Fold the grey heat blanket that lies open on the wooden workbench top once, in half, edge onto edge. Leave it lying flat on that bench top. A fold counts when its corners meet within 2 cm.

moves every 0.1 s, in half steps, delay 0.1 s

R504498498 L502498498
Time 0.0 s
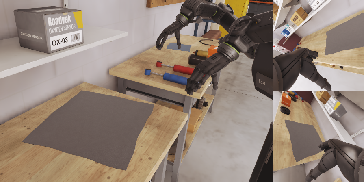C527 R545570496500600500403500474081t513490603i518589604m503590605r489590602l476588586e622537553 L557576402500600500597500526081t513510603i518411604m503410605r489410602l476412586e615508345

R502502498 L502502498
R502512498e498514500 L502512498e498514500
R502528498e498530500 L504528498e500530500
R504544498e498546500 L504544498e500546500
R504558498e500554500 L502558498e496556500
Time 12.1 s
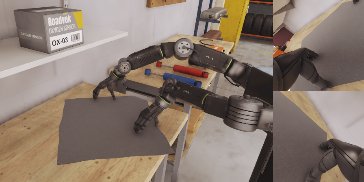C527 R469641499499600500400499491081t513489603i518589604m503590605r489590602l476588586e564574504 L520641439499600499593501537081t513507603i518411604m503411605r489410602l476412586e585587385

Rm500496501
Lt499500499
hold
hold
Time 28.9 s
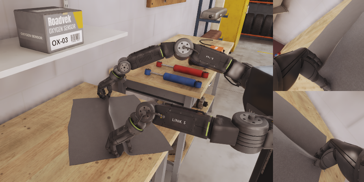C527 R470641498500600500400500491005t512526605i518540605m503547606r489539603l476539592e564574504 L491641402499600501600501506047t512509604i517450606m504448605r490462602l476461592e584595372

Rt501512497i499495498m500498499 Lm500505500
Rt503529488i498486493m501494496 Lm500505500
Rt506541477i497479487m501491494 L504504498m500505500
Rt507543473i496476485m501491495 Lm500505500
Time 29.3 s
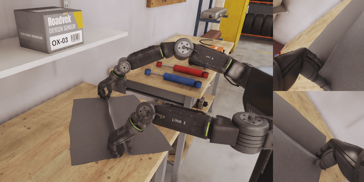C527 R470641499500600500400500491000t512528605i517539605m504541603r489539603l476539592e564574504 L492641402500600501600500506042t512508604i517453605m504455605r490462602l476461592e584595372

Lm500505500
Lm500505500
Rt507542473m499490495 Lt500497501m500501500r500498500l500498500
R502506498 Lt501477503i500508497m500503498r500499500
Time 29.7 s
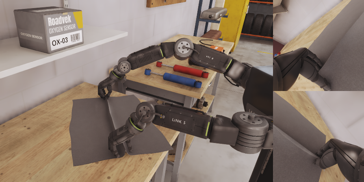C527 R470641499500600500400500491000t513529604i518540605m506542604r489539603l476539592e564574504 L491641402500600501600500506039t512508604i517453605m504460605r490462602l477461592e584595372

Rt507543473 Lt500496500i500501500m500502500r500501500l501500500
Rt507543472 Lt500498499i500502501l500501500
Rm500490494 Lt500500499i500500502
Lt500497500i500503501
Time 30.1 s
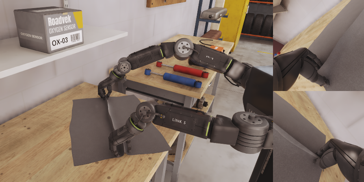C527 R470641499500600500400500491000t513529604i518540605m504541604r489539603l476539592e564574504 L492641401500600501600500506030t512501605i517456605m504462605r490462602l477460592e584595372

Lt500495500i500504499
Li500504499
L502504500t500496500
Lt500491500
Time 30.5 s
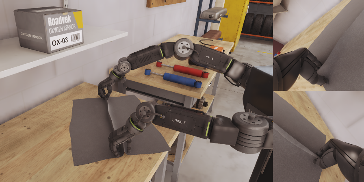C527 R470641499500600500400500491000t513529604i518540605m504541604r489539603l476539592e564574504 L492641401500600501600500506023t512498604i517463604m504463604r490462602l476460592e584595372

Lt500486500
Lt500483500
Lt501484500
Lt501486500
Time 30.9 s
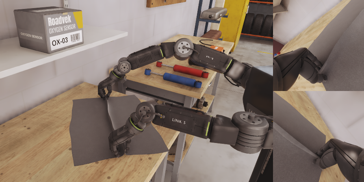C527 R470641499500600500400500491000t513529604i518540605m504541604r489539603l476539592e564574504 L492641402500600501600500506014t512489605i517462604m504463605r490462602l476460592e584595373

Lt501486499i500501500
Lt503470491i499510495m501506497
Lt505459480i497519489m501511494
Lt506458475i497522486m501512492
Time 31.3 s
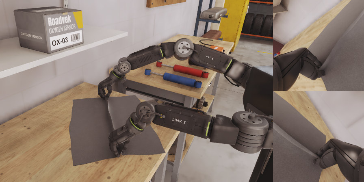C527 R470641499500600500400500491000t513529604i518540605m504541604r489539603l476539592e564574504 L492641402500600501600500506000t512475604i517462604m505462605r490462602l476460592e584595373

hold
Lt507459475
Lt507459475
Lt507458475m502511493
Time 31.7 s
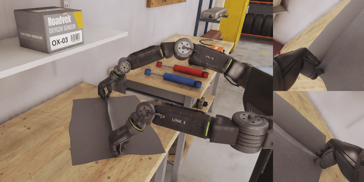C527 R470641499500600500400500491000t513529604i518540605m504541604r489539603l476539592e564574504 L492641402500600501600500506000t512474604i517463604m503463605r490462602l476460592e584595373

hold
hold
hold
hold
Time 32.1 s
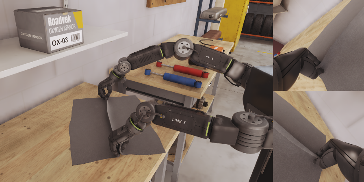C527 R470641499500600500400500491000t513529604i518540605m504541604r489539603l476539592e564574504 L492641402500600501600500506000t512473604i518462604m503463605r490462603l476460592e584595373

hold
hold
hold
hold
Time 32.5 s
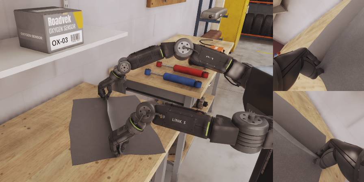C527 R470641499500600500400500491000t513529604i518540605m504541604r489539603l476539592e564574504 L492641402500600501600500506000t512473604i518462604m503463605r490462603l476460592e584595373

hold
hold
hold
hold
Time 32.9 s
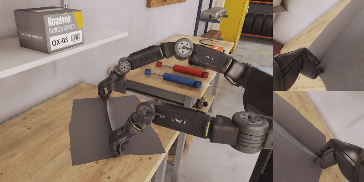C527 R470641499500600500400500491000t513529604i518540605m504541604r489539603l476539592e564574504 L492641402500600501600500506000t512473604i518462604m503463605r490462603l476460592e584595373

hold
hold
hold
R502494500499500508500 L502492496497498508500
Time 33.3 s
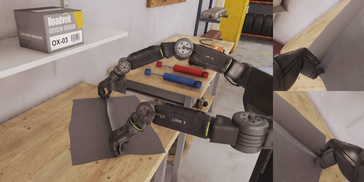C527 R470641499500600500400500491000t513529604i518540605m504541604r489539603l476539592e564574504 L492641402500600501600500506000t512473604i518462604m503463605r490462603l476460592e584595373

R502480500498498516500 L502480496496496516500
R502458498497496528500e524466535 L502458496495494528500
R502438496494494538500e533460544 L504440498496494538500
R501424492493492543500e533466546 L502426496495494544500
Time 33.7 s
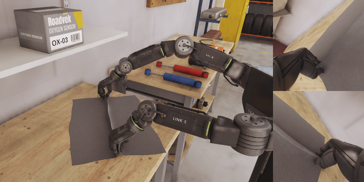C527 R469639499493600499401493490000t513529604i518540605m504541604r489539603l476539592e566571506 L491639401493600499599507508000t512473604i518462604m503463605r490462603l476460592e585593368

R495422491491492545500e530474540 L496424496495492546500
R485422488491492545500 L489424495495492546500t507459474
R477424487491492545500 L483426492495492546500
R471422487493492545500 L477424489493492547500
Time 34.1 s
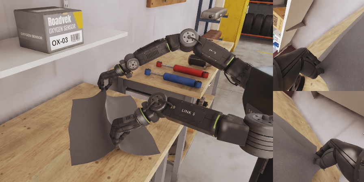C527 R466625497466594493407466487000t513529604i518540605m504541604r489539603l476539592e572564514 L489625401466594493593534512000t512473604i518462604m503463605r490462602l476460592e587587360

R468422484493492547500 L473422487493492547500
R462420484493492547500 L467420486493492547500e499490512
R456422481493492547500 L461422486493492547500e496494522
R448420480493494547500 L455422485493492547500e495500530
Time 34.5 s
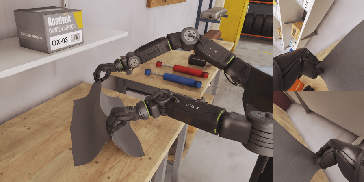C527 R460614495447584488418445485000t513529604i518540605m504541604r489539603l476539592e572564515 L484614399446584488582555514000t512473604i518462604m503463605r490462602l476460592e587585360

R444422478491494547500 L452422482493492547500e492504539
R446428480491494543500e466560478 L454428483495492544500
R452438482494496538500e464546460 L456436481496494538500
R459452485495496530500e463526437 L465448486496494532500e491526547
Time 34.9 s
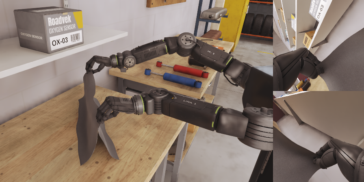C527 R449600491426565481436424485000t513529604i518540605m504541604r489539603l476539592e568573513 L474600396426565482563576514000t512473604i518462604m503463604r490462602l476460592e586585366

R470462484495496524500e466510426 L473462487497496524500e493532543
R483472486e475504441 L485478488498496516500
R495480489499498510500e486504462
Re492506481
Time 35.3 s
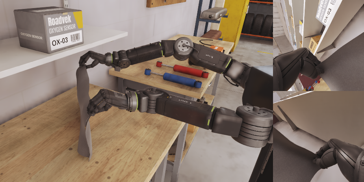C527 R444594489420556478446417486000t513529604i518540605m504541604r489539603l476539592e564574505 L469594394419555479553583514000t512473604i518462604m503463604r490462602l476460592e585589371

R504494498
hold
hold
L504498498
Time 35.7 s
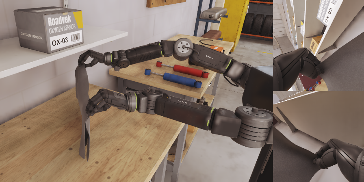C527 R443593489419554478447416486000t513529604i518540605m504541604r489539603l476539592e564574504 L469594394419554478552584514000t512473604i518462604m503463604r490462602l476460592e585589371

hold
hold
R506498497 L506496499
hold
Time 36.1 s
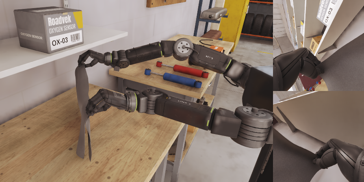C527 R443594489419554478447416486000t513529604i518540605m504541604r489539603l476539592e564574504 L469594394419554478552584514000t512473604i518462604m503463604r490462602l477460592e585589371

hold
hold
hold
hold
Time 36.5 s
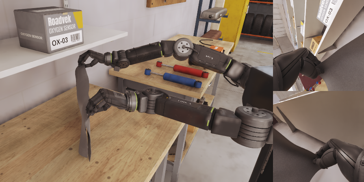C527 R443594489419554478447416486000t513529604i518540605m504541604r489539603l476539592e564574504 L469593394419554479552584514000t512473604i518462604m503463604r490462602l476460592e585589371

hold
hold
hold
hold
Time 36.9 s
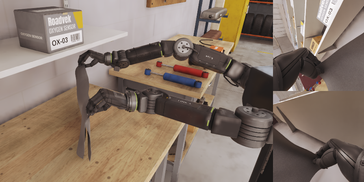C527 R443594489419555478447416486000t513529604i518540605m504541604r489539603l476539592e564574504 L469593394419554478552584514000t512473604i518462604m503463604r490462602l476460592e585589371

hold
hold
hold
hold
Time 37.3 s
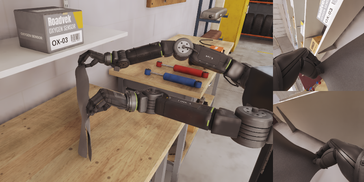C527 R443594489419555478447416486000t513529604i518540605m504541604r489539603l476539592e564574504 L469593394419554478552584514000t512473604i518462604m503463604r490462602l476460592e585589371

hold
hold
hold
hold
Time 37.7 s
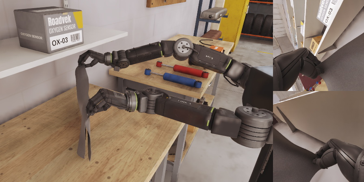C527 R443594489419555478447416486000t513529604i518540605m504541604r489539603l476539592e564574504 L469593394419554478552584514000t512473604i518462604m503463604r490462602l476460592e585589371

hold
hold
hold
hold
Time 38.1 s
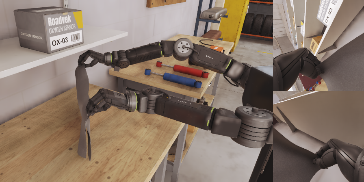C527 R443594489419555478447416486000t513529604i518540605m504541604r489539603l476539592e564574504 L469593394419554478552584514000t512473604i518462604m503463604r490462602l476460592e585589371

hold
hold
hold
hold
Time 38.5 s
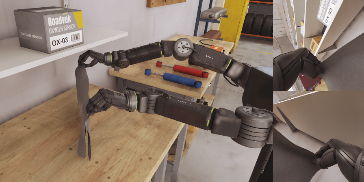C527 R443594489419555478447416486000t513529604i518540605m504541604r489539603l476539592e564574504 L469593394419554478552584514000t512473604i518462604m503463604r490462602l476460592e585589371

hold
R518506502502500496500 L518506500501500494500
R532516506503500490500e516486534 L532516504501500490500e505512472
R551530510506500483500 L550532506504500482500e505514454
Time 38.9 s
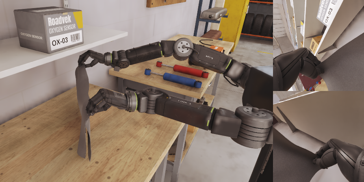C527 R444594489419555478447416486000t513529604i518540605m504541604r489539603l476539592e564573504 L469594394419555479553584514000t512473604i518462604m503463604r490462602l476460592e585589370

R565544511507500477500 L563546511504500478500e506520450
R573556512507500475500 L569558512507500475500e510516449
R575564513507500475500 L571564514507500473500e509516457
R573570512507500473500 L569570514507500473500
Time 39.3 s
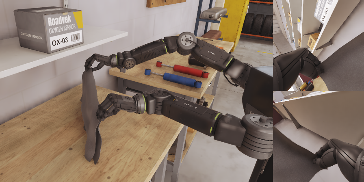C527 R454602492426565481437424483000t513529604i518540605m504541604r489539603l476539592e571566514 L479602396427565480563576517000t512473604i518462604m503463604r490462602l476460592e587591360

R571572512507498473500 L569572514507500473500
R569572514507498473500 L567574514507500473500e507520473
R569572514507500473500 L567574514505500472500e507512477
R567572514507500473500 L565576513505500472500e506510481
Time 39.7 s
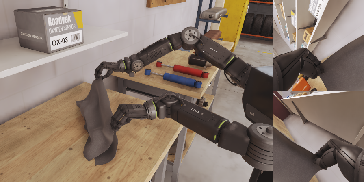C527 R463613494435574483428433481000t513529604i518540605m504541604r489539603l476539592e574563518 L489612399435574483572567519000t512472604i518462604m503463605r490462602l477460592e588594355

R567574512505500472500 L565578513507500473500
R565572513507500473500 L565576513507500473500
R565572513507500473500 L565574513507500473500
R561564513507500473500 L561566513507500473500
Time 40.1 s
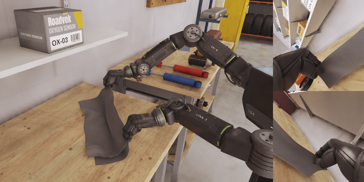C527 R474625497447584486419445479000t513529604i518540605m504541604r489539603l476539592e577561520 L499625401447583486581555521000t512472604i518462604m503463605r490462602l476460592e589596352

R555554510505500474500 L553556512507500475500
R543540507504500478500 L543542509504500478500e500504500
R534530506504500482500 L533530508504500482500e500494500
R522518502 L524518505e498490504
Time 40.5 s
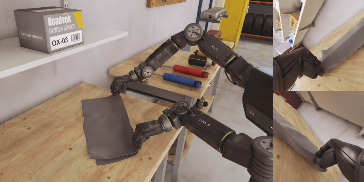C527 R484636500460591490412459477000t513529604i518540605m504541604r489539603l476539592e579559521 L509636404460591489588542523000t512472604i518461604m503463605r490462603l476460592e590599350

L512510499501500492500
hold
L504500498
R504498498
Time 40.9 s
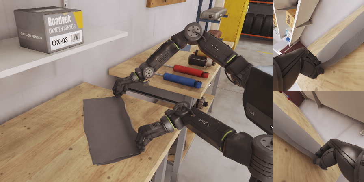C527 R485638500464593490410462476000t513529604i518540605m504541604r489539603l476539592e579559521 L511638404464593490590538523000t512472604i518461604m503463605r489462603l476460592e590598350

hold
hold
hold
L500500498
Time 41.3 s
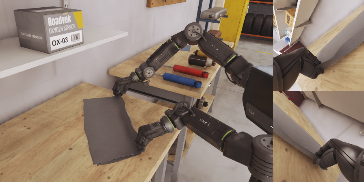C527 R485638500464593491410462476000t513529604i518540605m504541604r489539603l476539592e579559521 L511638404464593490590537523000t512472604i518461604m503463605r489462603l476460592e590598350

hold
hold
hold
Rt506539477i496479488m500493496r500502500l500503500 Lt506463478i497519488m501508494r500498500l499498500
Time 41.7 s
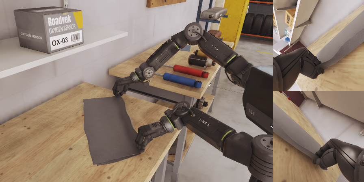C527 R485638500464593491410462476000t513529604i518540605m504541604r489539603l476539592e579559521 L511638404464593490590537523000t512472604i518461604m503463605r489462603l476460592e590598350

Rt502520491i499498498m500505500r499512501l498512502 Lt503480492i499502498m500493500r499490501l498489502
Rt500494500i500517501m500519502r498523501l498522501 Lt501505500i500480502m500479501r499478500l498480501
Rt500483500i500523500m501522501r499522500l500520500 Lt500515501i500476501m500478501r500474501l501476499
Rt500477501i499521499m501519501r501514499 Lt500521501i500477499m500483499r501484499
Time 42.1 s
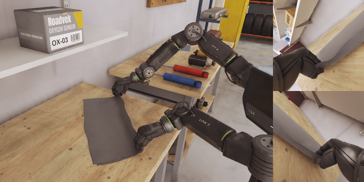C527 R485638500464593491410462476003t513532603i518546606m503549604r488551603l474551594e579559521 L511638404464593490590537523003t513469603i517455605m503453605r489451603l474449594e590598350

Rt500486500i499512499m500509500r502507499l501507499 Lt500513501i500488499m500489499r501492499
Rt500496500i500504500m500503500l502505499 Lt500504500i500496500m500495500l501497500
Rl501504499 Ll501499500
Li500501500
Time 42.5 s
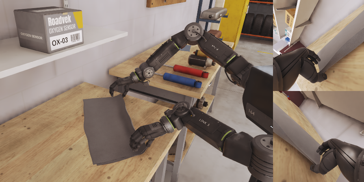C527 R485638500464593491410462476041t513512604i518566605m503566605r490566602l477566592e579559521 L511638404464593490590537523041t513488604i518433605m503434605r489434603l476432592e590598350

hold
hold
hold
hold
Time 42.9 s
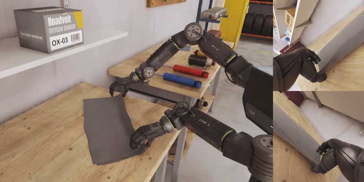C527 R485638500464593491410462476041t513513604i518566605m503566605r490566602l477568592e579559521 L511638404464593490590537523040t513487604i518434605m503434605r490434603l477432592e590598350

hold
R504496496502498498500 L502496502502502498500
R505494494503494492500 L501494506503504494500
R506492479506490487500 L498492522503508488500
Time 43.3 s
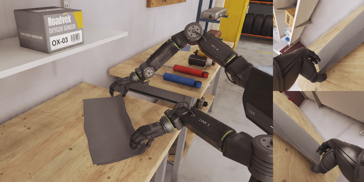C527 R486638500464593491410463476041t513513604i518566605m503566605r490566602l477568592e579559521 L511638404464593490590537523040t513487604i518435605m503434605r490434603l477432592e590598350

R511488455508486481500 L491490545502514482500
R516488433508482479500 L482488566502516478500
R520488416508482479500 L479490578503516476500
R522492410508484479500 L478492586504516478500
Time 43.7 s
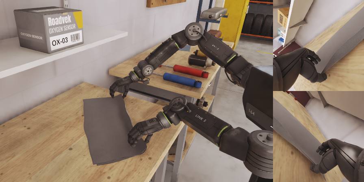C527 R487637493475596492409474467041t513513604i518566605m503566605r490566602l477568592e579559521 L509637412474596494595527517040t513487604i518434605m503434605r490434603l477432592e587597358

R526494408508484481500 L482496589504516480500
R534500411508484481500 L490500589504516480500e488496591
R544504416508482479500 L500506589502518478500e492492590
R550510429508484479500 L513510582502516478500e497496578
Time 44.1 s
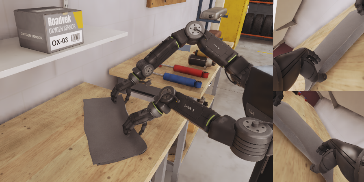C527 R491636481485599495410484459041t513513604i518566605m503566605r490566602l477568592e577556516 L506636425484599497598516510040t513487604i518434605m503434605r490434603l477432592e585597369

R556514452506484479500e497510506 L527514565502516480500
R554516472506486483500e501514522 L537514544502512484500
R547516491506490487500e505518531 L539514525501510488500
R536512500 L533512514501508490500
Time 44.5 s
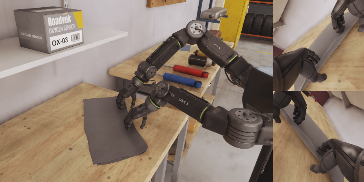C527 R499638472496600499413496451041t513513604i518566605m503566605r490566602l477568592e577556514 L509639436496600499600504502040t513487604i518434605m503434605r490433603l477432592e584596379

R522506500503496494500 L520508504
hold
L506500499
R504498500500500500500
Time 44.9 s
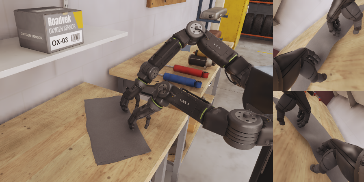C527 R504640472500600501414500448041t513513604i518566605m503566605r490566602l477568592e578557517 L512640438500600500600500498040t513487604i518434605m503434605r490433603l477432592e584597378

hold
hold
R502498498
hold
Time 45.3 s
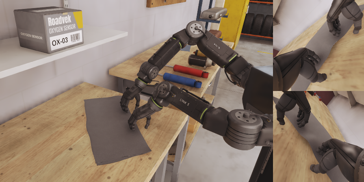C527 R504640472500600500414501448041t513513604i518566605m503566605r490566602l477568592e578557518 L513640438500600500600500498040t513487604i518434605m503434605r490433603l477432592e584597378

R502500500 L504500496
R504502502498500502500 L507502493
R505502511 L512502487
R506502519 L516502482
